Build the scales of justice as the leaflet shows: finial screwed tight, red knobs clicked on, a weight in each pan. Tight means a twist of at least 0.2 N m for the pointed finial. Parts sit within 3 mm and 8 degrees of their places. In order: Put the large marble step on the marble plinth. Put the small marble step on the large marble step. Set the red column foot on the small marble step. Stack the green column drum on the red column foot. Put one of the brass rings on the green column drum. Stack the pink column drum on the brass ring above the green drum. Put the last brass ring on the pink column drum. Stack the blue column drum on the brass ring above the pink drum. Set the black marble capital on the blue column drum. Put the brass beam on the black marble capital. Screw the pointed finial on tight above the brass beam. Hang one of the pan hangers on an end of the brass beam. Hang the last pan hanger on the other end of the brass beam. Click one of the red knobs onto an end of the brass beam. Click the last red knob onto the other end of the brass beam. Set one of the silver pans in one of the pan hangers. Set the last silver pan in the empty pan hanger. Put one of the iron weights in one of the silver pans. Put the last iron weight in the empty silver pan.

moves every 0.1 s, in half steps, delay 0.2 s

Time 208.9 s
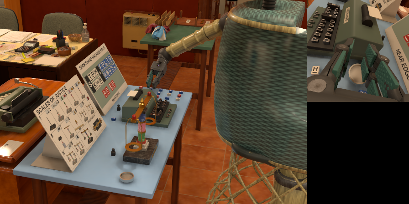C525 R507727787466547419408501539026e602632768

hold
hold
hold
hold
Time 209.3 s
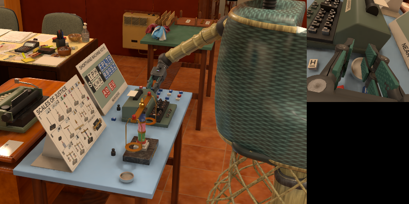C525 R507732786466547419408501539026e600634767

hold
hold
R500500497
R500500497
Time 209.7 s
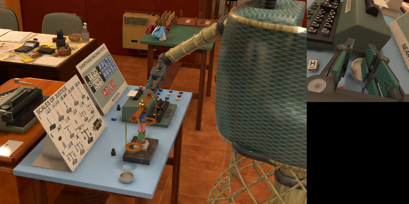C525 R506731786466548419408501539026e600633768

hold
hold
hold
R497520490500500500489
